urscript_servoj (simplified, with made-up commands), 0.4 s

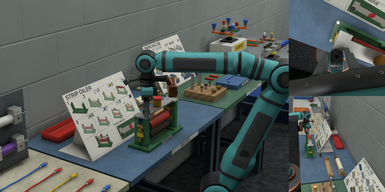R joints -9 -28 119 0 88 167, 373 46 996, 0 -1 -100, 37 -93 1, 40. Base. Camera -169 1783 1724, 28 -90 -34, -95 -30 0
servoj([-0.1523, -0.4814, 2.0761, -0.0068, 1.5426, 2.9151])
rq_move(162)
set_base([0.000, 0.000, 0.0000])

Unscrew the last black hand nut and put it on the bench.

servoj([-0.1501, -0.4801, 2.0762, -0.0035, 1.5432, 2.9166])
rq_move(255)
